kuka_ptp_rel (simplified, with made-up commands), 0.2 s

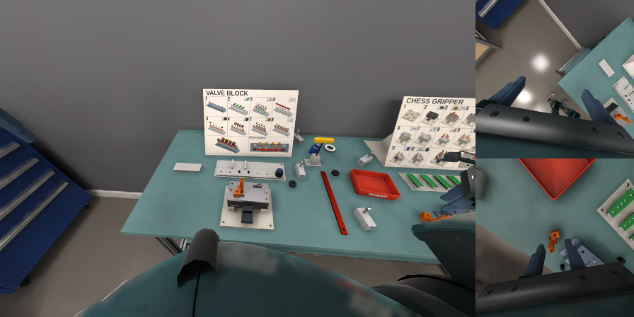R joints 64 102 -88 74 -77 70 110, 242 -697 951, 0 0 -100, 63 -78 0, 39. L joints -2 119 17 111 -69 81 -134, 403 400 1210, 24 8 -97, 34 -94 0, 110. Torso joints 464. Base. Head -10 45. Camera 109 -14 1394, 70 -12 -71, -17 -98 0

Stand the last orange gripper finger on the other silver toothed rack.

R: PTP_REL {A1 -0.77, A2 -0.82, A3 -1.52, A4 -0.57, A5 0.88, A6 -2.14, A7 -0.26}
R: GRIP(38.1)
